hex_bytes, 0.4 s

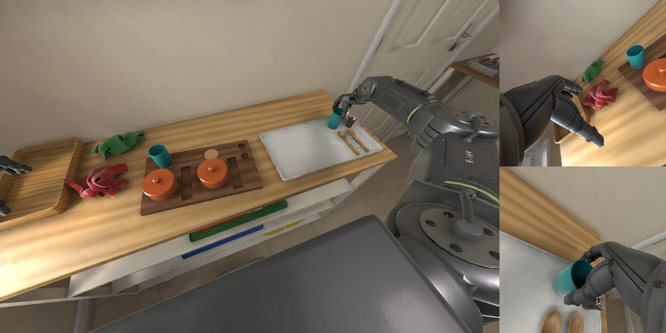R 396 475 620, -1 100 0, -4 0 100, 68, tips 13 -1 105, 20 79 105, 5 80 106, -9 34 56, -18 33 50. L -477 302 157, 0 100 0, 34 0 -94, 81, tips 13 10 103, 18 -89 104, 3 -90 105, -11 -90 102, -24 -88 86. Base. Head -20 55. Camera 1412, 0 82 57, 100 0 0

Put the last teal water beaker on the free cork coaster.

8008008008008008008507F481C80280D7DE8017FF7E27F4800800800800800800800800800800800800000800800800800800800800800800800800800800800800800800800800800
